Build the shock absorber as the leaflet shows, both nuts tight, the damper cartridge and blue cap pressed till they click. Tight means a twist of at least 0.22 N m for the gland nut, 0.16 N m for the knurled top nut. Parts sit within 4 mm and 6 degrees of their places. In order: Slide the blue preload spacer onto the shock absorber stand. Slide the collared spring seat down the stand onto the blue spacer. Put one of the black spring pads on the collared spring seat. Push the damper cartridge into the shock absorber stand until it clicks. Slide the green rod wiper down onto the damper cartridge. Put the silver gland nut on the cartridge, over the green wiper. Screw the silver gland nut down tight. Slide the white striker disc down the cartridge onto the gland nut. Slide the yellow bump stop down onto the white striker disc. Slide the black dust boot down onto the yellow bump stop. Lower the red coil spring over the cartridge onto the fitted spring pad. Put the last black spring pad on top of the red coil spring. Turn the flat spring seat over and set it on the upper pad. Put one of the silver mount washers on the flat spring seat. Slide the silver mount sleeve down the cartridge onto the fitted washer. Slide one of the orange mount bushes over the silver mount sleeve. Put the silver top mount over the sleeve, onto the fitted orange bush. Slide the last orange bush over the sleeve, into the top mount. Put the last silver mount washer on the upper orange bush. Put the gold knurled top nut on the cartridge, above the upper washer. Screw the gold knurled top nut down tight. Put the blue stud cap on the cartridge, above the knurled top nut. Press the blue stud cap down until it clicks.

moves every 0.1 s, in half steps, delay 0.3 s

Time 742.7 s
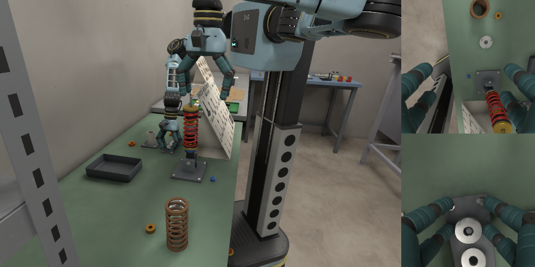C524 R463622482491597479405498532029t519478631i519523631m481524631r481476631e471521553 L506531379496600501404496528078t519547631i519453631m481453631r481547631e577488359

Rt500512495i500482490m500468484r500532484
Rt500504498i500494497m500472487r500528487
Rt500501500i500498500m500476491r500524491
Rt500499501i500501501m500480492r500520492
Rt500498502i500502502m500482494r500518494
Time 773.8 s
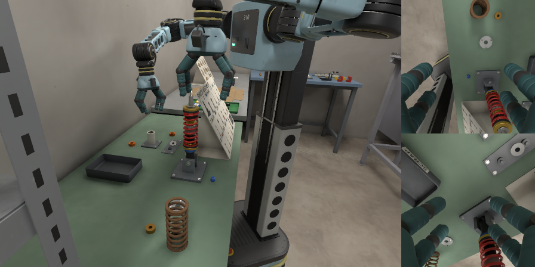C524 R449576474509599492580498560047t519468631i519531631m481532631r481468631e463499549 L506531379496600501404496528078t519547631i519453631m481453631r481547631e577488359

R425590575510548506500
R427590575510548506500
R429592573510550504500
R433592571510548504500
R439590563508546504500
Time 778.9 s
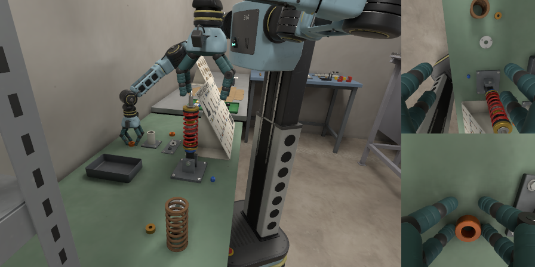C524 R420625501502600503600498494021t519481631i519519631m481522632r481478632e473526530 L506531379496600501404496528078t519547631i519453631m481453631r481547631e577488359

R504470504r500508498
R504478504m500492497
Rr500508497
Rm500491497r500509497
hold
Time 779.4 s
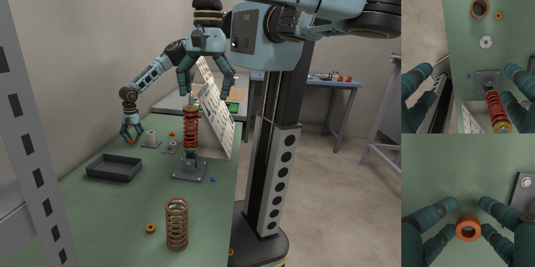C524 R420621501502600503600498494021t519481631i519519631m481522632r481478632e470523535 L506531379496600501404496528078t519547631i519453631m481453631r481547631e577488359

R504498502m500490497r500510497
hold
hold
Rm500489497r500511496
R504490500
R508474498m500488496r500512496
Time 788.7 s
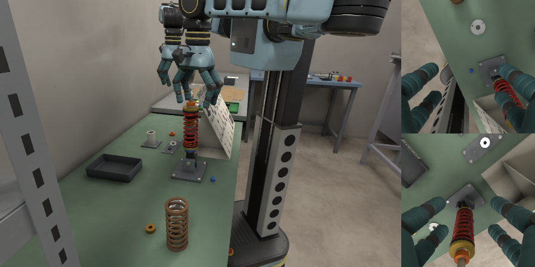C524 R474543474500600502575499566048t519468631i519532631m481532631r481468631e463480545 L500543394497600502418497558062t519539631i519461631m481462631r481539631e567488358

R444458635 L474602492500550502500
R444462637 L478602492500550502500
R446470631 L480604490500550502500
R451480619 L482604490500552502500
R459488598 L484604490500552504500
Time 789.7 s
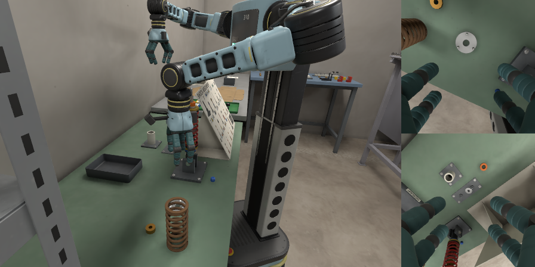C524 R453530520500600502575499566048t519468631i519532631m481532631r481468631e482482587 L490583390499600504474496597064t519540631i519460631m481460631r481539631e553499361

L496604494500550502500
L498602496500550502500
L500592498500544502500
L502578498500538502500
L504552498498526502500
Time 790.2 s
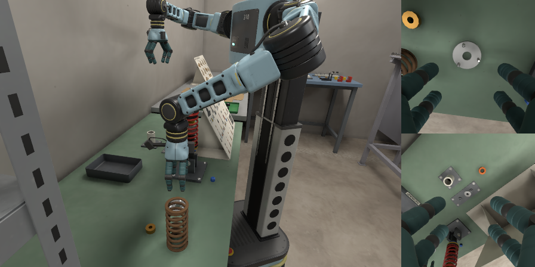C524 R452530522500600503575498566048t519468631i519532631m481532631r481468631e484483589 L488606388501600505512495599064t519540631i519460631m481460631r481539631e545508365

L502528498
hold
L502502498500502502500
L502500500
hold
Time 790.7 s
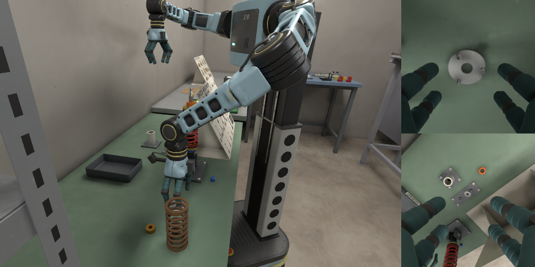C524 R452530522500600503575498566048t519468631i519532631m481532631r481468631e484483589 L487616388501600504529496596064t519540631i519460631m481460631r481539631e542512368

hold
hold
hold
L500500500
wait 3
L502512502500502500500
L502526502500504500500
L502542502
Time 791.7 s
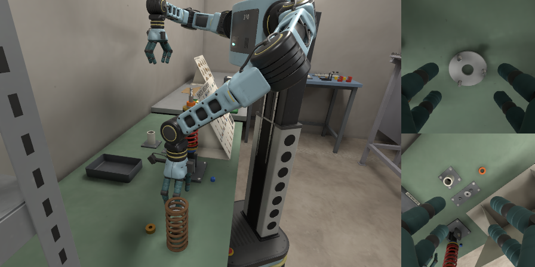C524 R452530522500600503575498566048t519468631i519532631m481532631r481468631e484483588 L487616388501600504529496596064t519540631i519460631m481460631r481539631e542513368

L502548502
L502544500
L502534500
L502522500
hold
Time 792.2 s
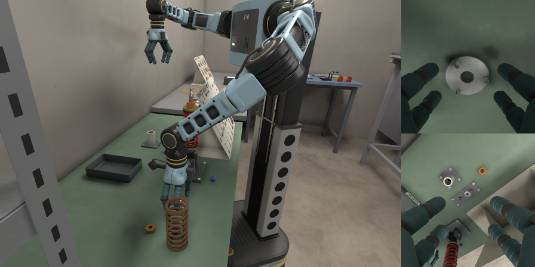C524 R452530522500600503575498566048t519468631i519532631m481532631r481468631e484483588 L487623388501600504531495595064t519540631i519460631m481460631r481539631e540516370

L502504500
R502498498 Lr500501500
hold
Lt500495500i500505500m500505500r500495500
hold
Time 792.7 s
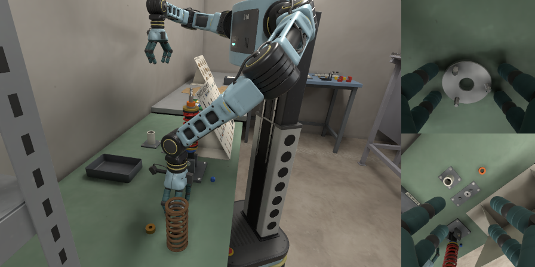C524 R452530522500600503575498566048t519468631i519532631m481532631r481468631e484483589 L487626388501600504531496595064t519540631i519460631m481460631r481539631e539518372

R502500500 Lt500495500m500505500
Lt500495500i500505500m500505500r500495500
Lt500495500i500505500m500505500r500495500
Lt500495500i500505500m500505500r500495500
Lt500495500i500505500m500505500r500495500
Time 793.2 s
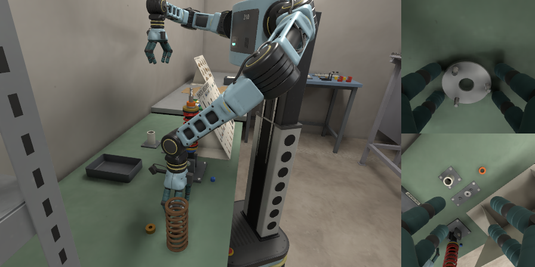C524 R452530522500600503575498566048t519468631i519532631m481532631r481468631e484483588 L487626388501600504531496595055t519535631i519464631m481464631r481536631e539518372

Lt500495500i500505500m500505500r500495500
Lt500495500i500505500m500505500r500495500
Lt500499500i500505500m500500501r500495500
Li500505500m500499500r500495500
L502500500t500494499i500507499m500508499r500492499
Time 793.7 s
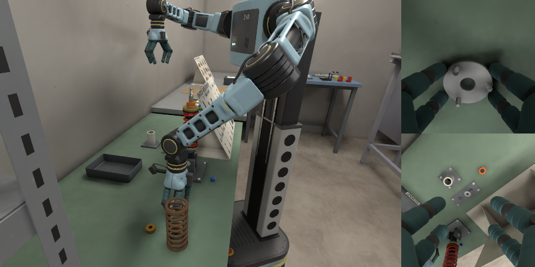C524 R452530522500600503575498566048t519468631i519532631m481532631r481468631e484483588 L487626388501600504531496595045t519530631i519469631m481469631r481532631e539518372

Lt500484496i500521494m500523494r500478494
L502496498t500476491i500534486m500536486r500465486
L502490498t500476491i500536485m500538484r500463484
L502488500t499484494i500526489m500530488r500470488
L502486500t499485494i500527488m500528488r500471487
L500480500t499487495i500524490m500526490r500473489
L502478502t499490497i500518493m500520493r500478492
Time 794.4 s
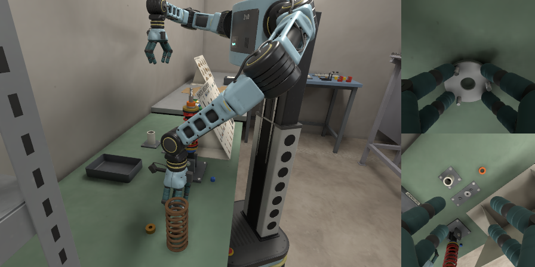C524 R452530522500600503575498566048t519468631i519532631m481532631r481468631e484483588 L487625388501600504531496595026t520521629i519478629m481476630r481524630e539518371

L502478502
L504480502
L502486500
L502490500
hold
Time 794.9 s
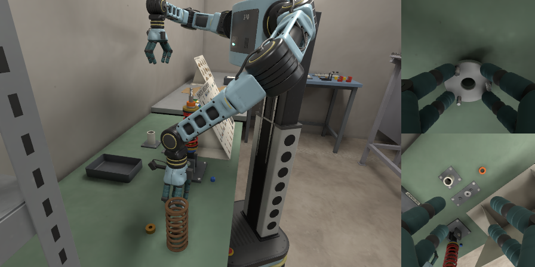C524 R452530522500600503575498566048t519468631i519532631m481532631r481468631e484483588 L487622388501600504531496595026t520520629i519479629m481476630r481524630e540516370

hold
hold
hold
L498498498
L492496494
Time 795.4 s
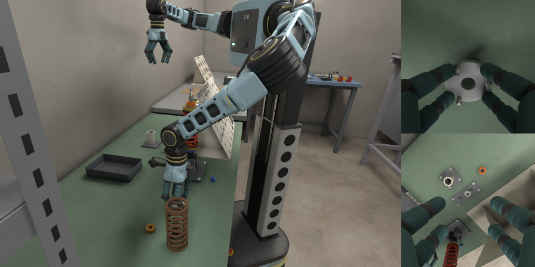C524 R452530522500600503575498566048t519468631i519532631m481532631r481468631e484483588 L487620388501600504531496595026t520520629i519479629m481476630r481525630e541515369

L482496490
L474496484
L464496478
L456496469
L450496461
L449496453
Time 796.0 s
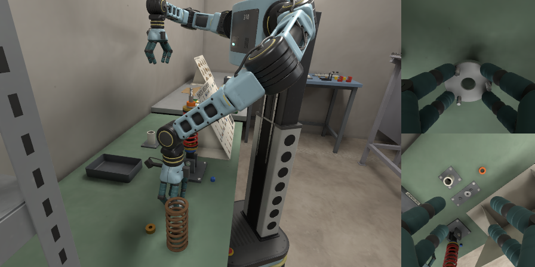C524 R452530522500600503575498566048t519468631i519532631m481532631r481468631e484483588 L483620386501600504531496595026t520520629i519479629m481476630r481525630e539515371

L453498447t499488496i500522491m500524490r500475490
L457500445t499486495i500525489m500528488r500471488
L465500446t499483493i500528487m500531486r500468485
L473500448
L483500450
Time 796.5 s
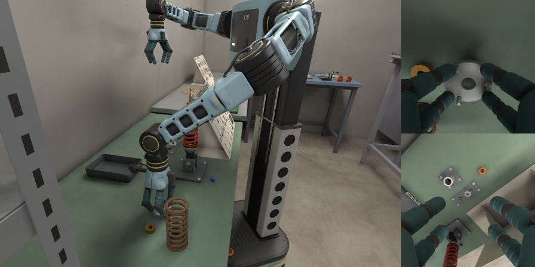C524 R452530522500600503575498566048t519468631i519532631m481532631r481468631e484483588 L474619378501600505531495595025t520520629i519479629m481476630r481525630e534517374

L491502456
L496500464
L500500470t499486495i500525489m500528488r500471488
L502502480t499491497i500518493m500521492r500478492
L502504488
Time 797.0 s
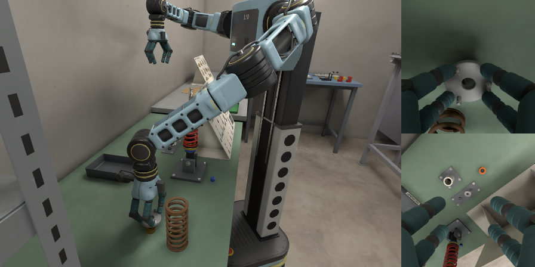C524 R452530522500600503575498566048t519468631i519532631m481532631r481468631e484483588 L469620367501600505531495595025t520520629i519479629m481476630r481525630e530520379

L504506494
L504506496
hold
L502502500i500518494m500520493
Lt499498499i500509497m500512496r500487496
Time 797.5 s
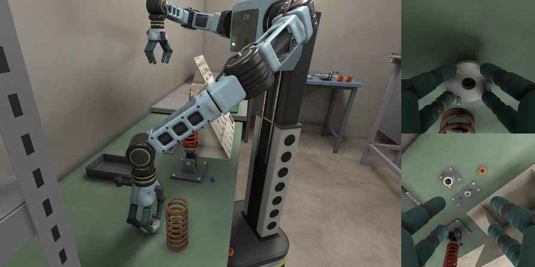C524 R452530522500600503575498566048t519468631i519532631m481532631r481468631e484483588 L469621364501600504531496595025t520520629i519479629m481476630r481525630e529521380

Lt499511502i500493501m500496500r500503500
Lt499520502i500481502m500484501r500515501
Lt499519502i500478502m500481501r500517501
Li500485501m500486501
Lm500494500r500506500
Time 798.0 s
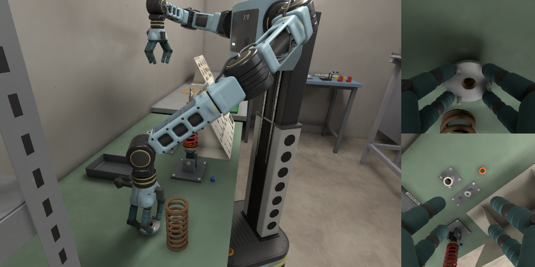C524 R452530522500600503575498566048t519468631i519532631m481532631r481468631e484483588 L469622364501600504531496595033t519526630i519477630m481475630r481525630e529521381

Lt500501500i500498500
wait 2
L506508500
L508516500
L508518500
L506512502
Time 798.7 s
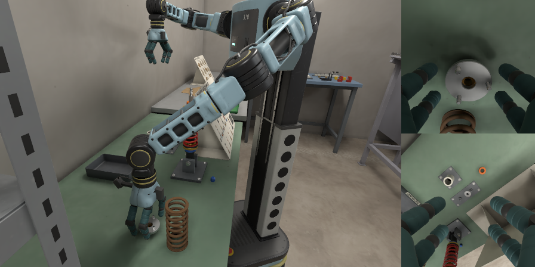C524 R452530522500600503575498566048t519468631i519532631m481532631r481468631e484483588 L469622364501600504531496595066t518541631i519459631m481459631r481541631e529521381

hold
hold
hold
Lt500488500i500511500m500512500r500489500
hold
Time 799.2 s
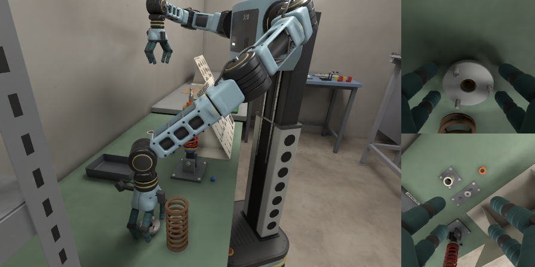C524 R452530522500600503575498566048t519468631i519532631m481532631r481468631e484483588 L470624364501600504531496595066t518541631i519459631m481459631r481541631e528523382

Lt500488500i500512500m500512500r500488500
Lt500495500m500505500r500495500
Lt500500499i500501500m500499500r500494500
Lt500494498i500508498m500508498r500492498
Lt500484495i500523493m500523493r500478493
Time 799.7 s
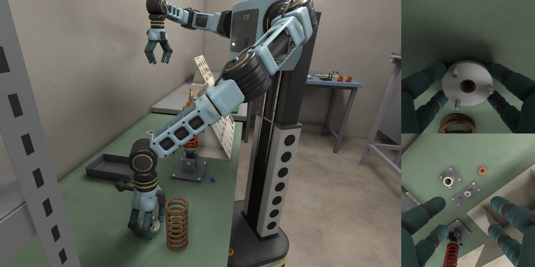C524 R452530522500600503575498566048t519468631i519532631m481532631r481468631e484483588 L470624364501600504531496595045t518530632i519469632m481469631r481530632e528523382

Lt500476492i500536486m500536486r500466486
Lt500475492i500538484m500538484r500464484
hold
Lt499477492
hold
hold
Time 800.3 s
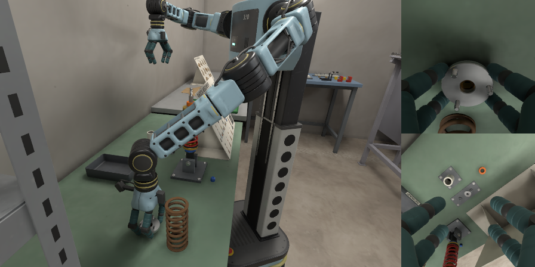C524 R452530522500600503575498566048t519468631i519532631m481532631r481468631e484483588 L470625364501600504531496595038t520526630i519472631m481471631r481527631e528523382

L502494502
L502490502
L502486502
L504480502
L504474500
L504468500
L504466500
L502472500
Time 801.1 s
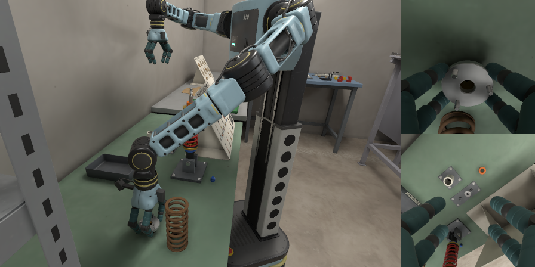C524 R452530522500600503575498566048t519468631i519532631m481532631r481468631e484483588 L470623364501600504531496595038t520526630i519472631m481471631r481527631e529522381

L504482500
hold
hold
hold
hold
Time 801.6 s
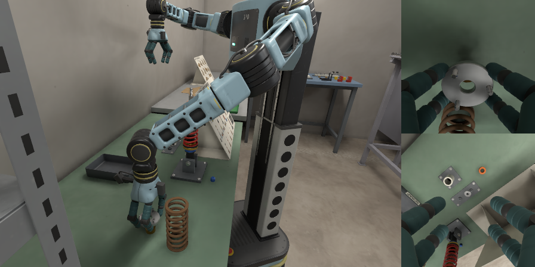C524 R452530522500600503575498566048t519468631i519532631m481532631r481468631e484483588 L470618364501600504531496595038t520526630i519472631m481472631r481526631e531518377

L502492502
L502486504
L502478506
L504472508
L506464510500502500500t498478493i501536484m501536485r501465485e508472482
L508454514i501536484m501536485r501465485
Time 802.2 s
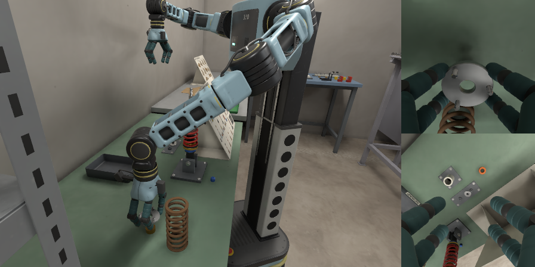C524 R452530521500600503575498566048t519468631i519532631m481532631r481468631e484483588 L470616364501600504531496595038t520526630i519472631m481472631r481526631e532517376

L508446520500504500500i501536484m501536484r501465484
L510438524500506500500i501536484m501536484r501465484
L512432530500508500500i501536484m501536484r501465484
L516426536500510500500i502536484m502536484r502465484
L515418544502510500500i502536484m502536484r502465484
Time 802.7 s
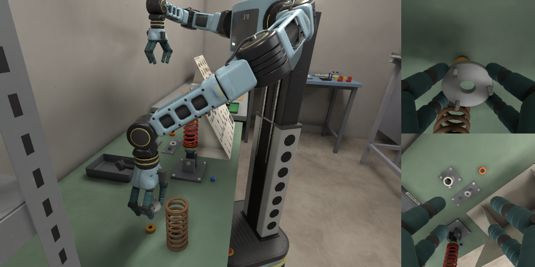C524 R452530521500600503575498566048t519468631i519532631m481532631r481468631e484483588 L471609367501600504532496595038t519526630i519472631m481472631r481527631e534512372

L517412552502512498500i502536484m502536484r502465484
L521404560502512498500i502536484m502536484r502465484
L523400566500514498500i502536484m502536484r502465484
L525396572500514498500i502536484m502536485r502465484
L525394576500516498500i502536484m502536485r502465484
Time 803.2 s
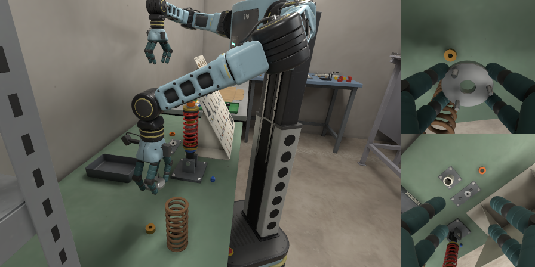C524 R452530521500600503575498566048t519468631i519532631m481532631r481468631e484483588 L473593374500600504539496592038t519526630i519472631m481472630r481527631e540504366

L527394580502516498500i502536484m502536484r502465484
L529394582502516498500i502536484m502536484r502465484
L531396586502516498500i502536484m502536484r502465484e498462498
L531398588500516498500i502536484m502536484r502465484
L529400590500516498500i502536484m502536484r502465484
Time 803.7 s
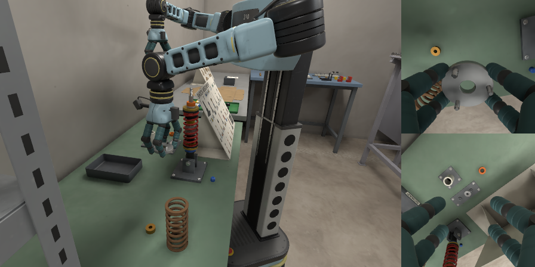C524 R452530522500600503575498566048t519468631i519532631m481532631r481468631e484483588 L478573389501600504548497588038t520526630i519472631m481472630r481527631e545497363

L529402592500514498500i502536484m502536485r502465484
L529406592500514498500i502536484m502536485r502465484
L531414590500514498500i502536484m502536484r502465484
L531422588502514498500i502536484m502536484r502465484
L531430584502512498500i502536484m502536484r502465484
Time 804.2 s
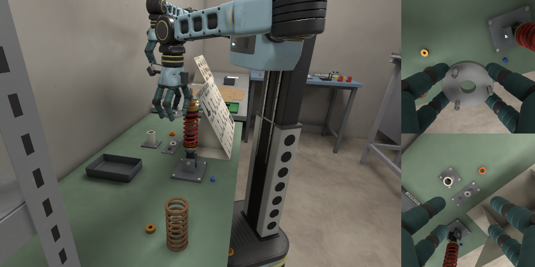C524 R452530522500600503575498566048t519468631i519532631m481532631r481468631e484483588 L483553406501600503556497583038t520526630i519472631m481472630r481527631e544490363

L527440576502512498500i502536484m502536484r502465484
L525448572500510498500i502536484m502536484r502465484
L523460568500510500500i502536484m502536484r502465484e462472526
L521470566500508500500i503536484m503536484r503465484
L521482562502508500500i503536484m503536484r503465484
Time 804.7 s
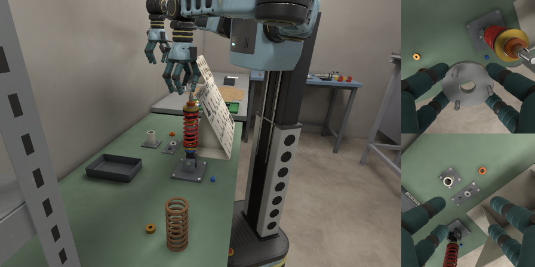C524 R452530522500600503575498566048t519468631i519532631m481532631r481468631e484483588 L488539422502600503563496577038t520526630i519472631m481472630r481527631e538484366

L519490556502506500500i503536484m503536484r503465484
L517502546502506498500i503536484m503536484r503465484
L516510538502506498500i503536484m503536484r503465484
L512520530500506500500i503536484m503536484r503465484
L510524522i503536484m503536484r503465484
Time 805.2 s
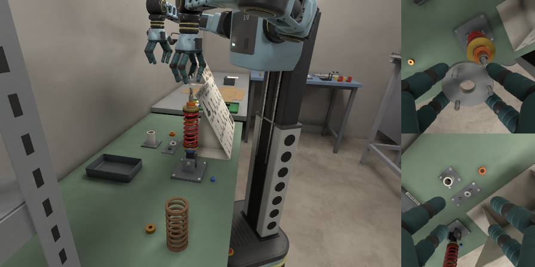C524 R452530522500600503575498566048t519468631i519532631m481532631r481468631e484483588 L491535435502600503567496574038t520526630i519472631m481472630r481526631e531480371

L508524514500504500500i503536484m503536484r503465484
L506520508i503536484m503536484r503465484
L506514504i503536484m503536484r503465484
Lt498478493i503536484m503536484r503465484
Li503536484m503536484r503465484
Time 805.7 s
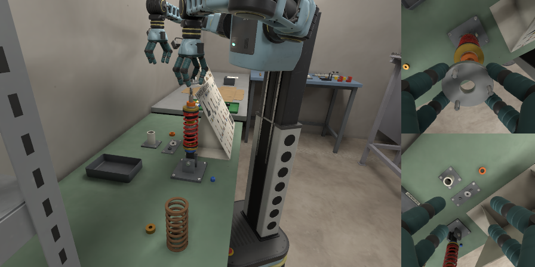C524 R452530522500600503575498566048t519468631i519532631m481532631r481468631e484483588 L493539440503600503570496572038t520526630i519472631m481472630r481526631e527481374

L502500500i503536484m503536484r503465484
Li503536484m503536484r503465484
Li503536484m503536484r503465484
Li503536484m503536484r503465484
L502502498i503536484m503536484r503465484
L502504496500498502500i503536484m503536484r503465484
L502510498i503536484m503536484r503465484
L502516498i503536484m503536484r503465484
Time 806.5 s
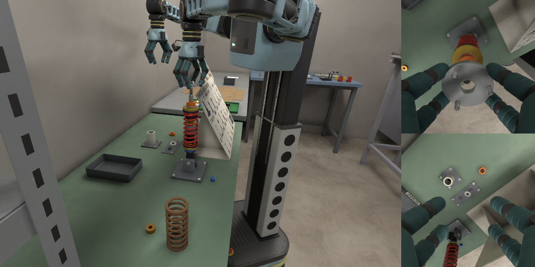C524 R452530522500600503575498566048t519468631i519532631m481532631r481468631e484483588 L493540440503600503570496571038t519526630i519472631m481472630r481527631e526482374

L504524500i504536484m504536484r504465484
L504528500i504536484m504536484r504465484
L504528498i504536484m504536484r504465484
L504526498i504536484m504536484r504465484
L504520498i504536484m504536484r504465484
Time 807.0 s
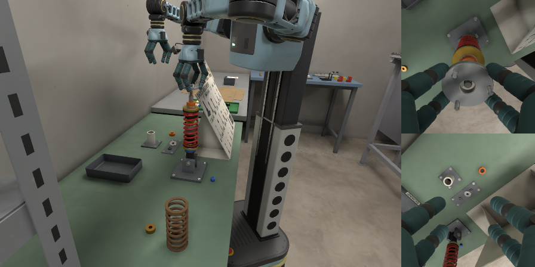C524 R452530522500600503575498566048t519468631i519532631m481532631r481468631e484483588 L493543440502600503569496572038t519526630i519472631m481472630r481527631e526483374

L504516500i504536484m504536484r504465484
L504512500i504536484m504536484r504465484
L504510500i504536484m504536484r504465484
L502510500i504536484m504536484r504465484
L502508500i504536484m504536484r504465484
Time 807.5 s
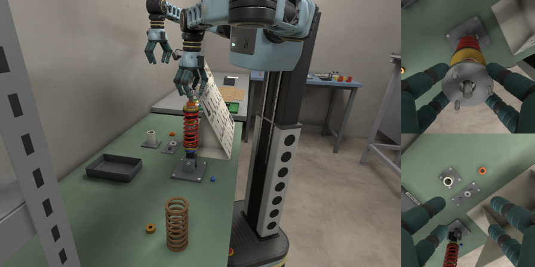C524 R452530522500600503575498566048t519468631i519532631m481532631r481468631e484483588 L493548440502600503569496572038t519526630i519472631m481472630r481527631e526485373

L502506500i504536484m504536484r504465484
Li504536484m504536484r504465484
Li504536484m504536484r504465484
Li504536484m504536484r504465484
Li504536484m504536484r504465484
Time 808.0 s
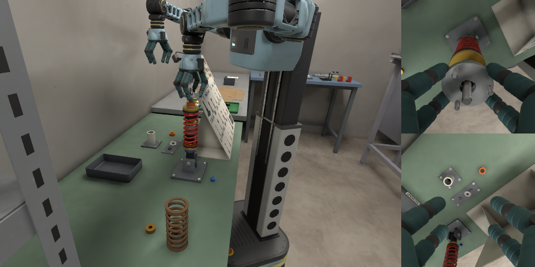C524 R452530522500600503575498566048t519468631i519532631m481532631r481468631e484483588 L493550440502600503569496572038t520526630i519472631m481472630r481527631e526486374

Li504536484m504536484r504465484
Li504536484m504536484r504465484
Li504536484m504536484r504465484
Li504536484m504536484r504465484
Li504536484m504536484r504465484
Li504536484m504536484r504465484
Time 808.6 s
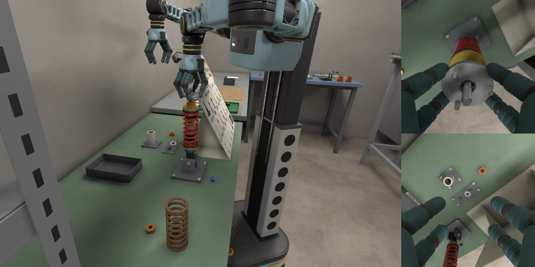C524 R452530522500600503575498566048t519468631i519532631m481532631r481468631e484483588 L493550440502600503569496572038t520526630i519472631m481472630r481526631e526486374

Li505536483m505536484r505465483
Li505536483m505536484r505465483
Li505536484m505536484r505465484
Li505536484m505536484r505465484
Li505536484m505536484r505465484
L502500498i505536484m505536484r505465484
L502504498i505536484m505536484r505465484
L502510498i505536484m505536484r505465484
L502514500i505536484m505536484r505465484
L502516500i505536484m505536484r505465484
L502516500i505536484m505536484r505465484
L502514500i505536484m505536484r505465484
L502510500i505536484m505536484r505465484
L502508500i505536484m505536484r505465484
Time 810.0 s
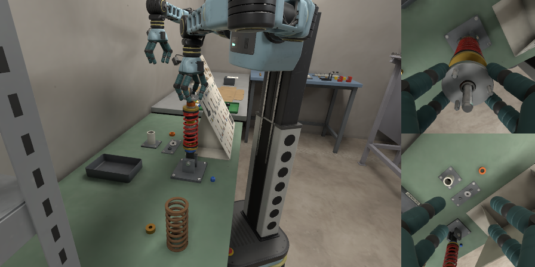C524 R452530522500600503575498566048t519468631i519532631m481532631r481468631e484483588 L493552440502600503569496572038t520526630i519472631m481472630r481526631e526487374

Li505536484m505536484r505465484
L502504500t498481494i504532487m504532487r504469487
Lt499492498i502514496m502514496r502486496
Lt500501500i500499500m500499500r500501500
Lt500503500i500497500m500497500r500503500
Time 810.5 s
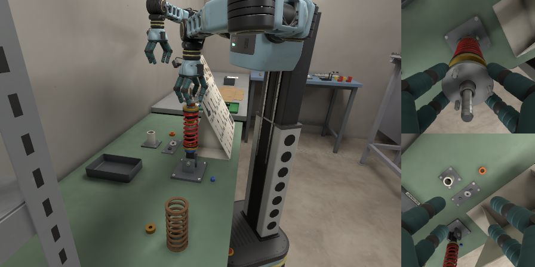C524 R452530522500600503575498566048t519468631i519532631m481532631r481468631e484483588 L493554440502600503569496572038t519526630i519472631m481472630r481527631e525489374

Lt500504500i500496500m500496500r500504500
Lt499511500i500489500m500490500r500512500
Lt499512500m500489500r500512500
Lt499508500i500494500m500494500r500508500
Lt500502501r500503500
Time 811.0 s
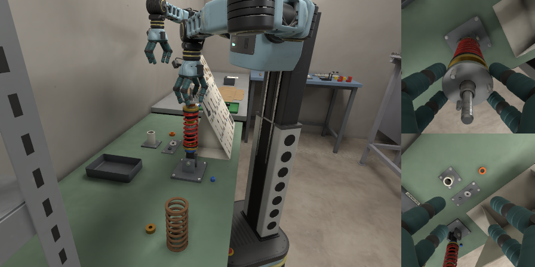C524 R452530522500600503575498566048t519468631i519532631m481532631r481468631e484483588 L493554440502600503569496572051t520533630i519466631m481466631r481533631e525489374

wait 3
Lt500491500i500510500m500510500r500490500
Lt500488500i500512500m500513500r500488500
Lt500489500i500511500r500488500
Lt500497499r500494499
Lt500495498i500509498m500509498r500491498
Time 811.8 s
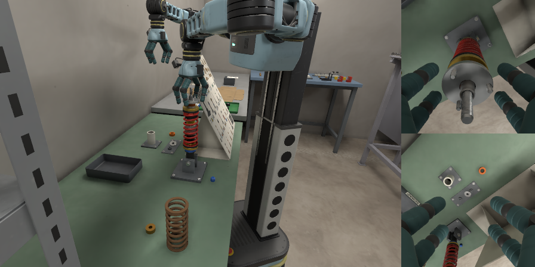C524 R452530522500600503575498566048t519468631i519532631m481532631r481468631e484483588 L493554440502600503569496572060t519538631i519462631m481462631r481539631e525489374

Lt500492498i500513497m500513497r500488497
hold
L504498498i500511498
L504496498500502500500
L504496498500506500500
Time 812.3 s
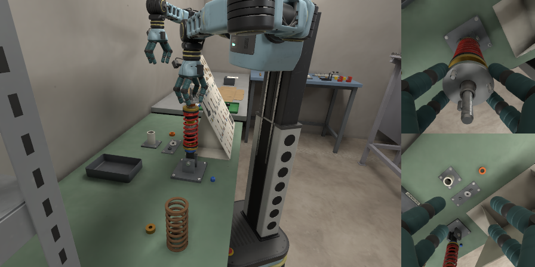C524 R452530522500600503575498566048t519468631i519532631m481532631r481468631e484483588 L493554440502600503569496572041t519529630i519472631m481471630r481529630e525489374

L504498500500510500500
L504500500500514500500
L504500500500514500500
hold
L502498498500506500500t500496499i500507499m500507499r500494499
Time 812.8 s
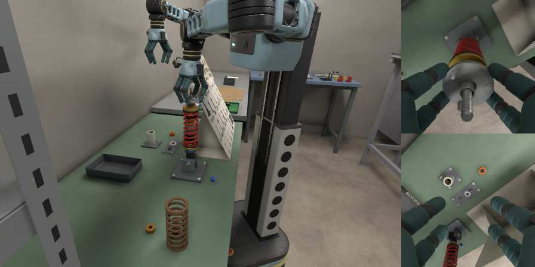C524 R452530522500600503575498566048t519468631i519532631m481532631r481468631e484483588 L493554440502600503572496569041t519529630i519472631m481471630r481529630e525489374

Lt500499500i500501500m500501500r500499500
Lt500502500i500498500m500498500r500502500
Lt500504500i500496500m500496500r500504500
Lt500508500i500492500m500492500r500508500
Lt500509500i500490500m500491500r500510500
